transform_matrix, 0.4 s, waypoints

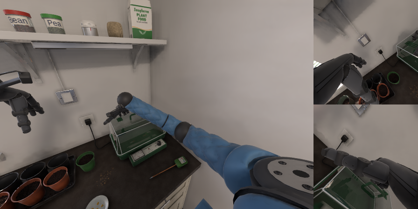R 657 -192 270, 12 -17 -98, 99 2 12, 41, tips 122 11 54, 28 94 125, 6 44 75, -13 41 67. L 582 134 441, 0 0 -100, -100 0 0, 96, tips 17 13 122, 29 -106 123, 6 -107 125, -18 -107 121. Camera 99 -52 654, 73 -50 -47, -57 -82 0
right matrix: -0.003 0.993 0.120 0.657 0.985 0.024 -0.169 -0.192 -0.171 0.118 -0.978 0.270; gripper: 0.041; thumb: 0.122 0.011 0.054; index: 0.028 0.094 0.125; middle: 0.006 0.044 0.075; ring: -0.013 0.041 0.067
left matrix: 0.001 -1.000 -0.003 0.582 -1.000 -0.001 0.001 0.134 -0.001 0.003 -1.000 0.441; gripper: 0.096; thumb: 0.017 0.013 0.122; index: 0.029 -0.106 0.123; middle: 0.006 -0.107 0.125; ring: -0.018 -0.107 0.121

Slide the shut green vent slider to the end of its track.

right matrix: -0.003 0.993 0.116 0.562 0.985 0.023 -0.170 -0.253 -0.171 0.114 -0.979 0.369
left matrix: 0.001 -1.000 -0.001 0.582 -1.000 -0.001 0.001 0.134 -0.001 0.001 -1.000 0.441
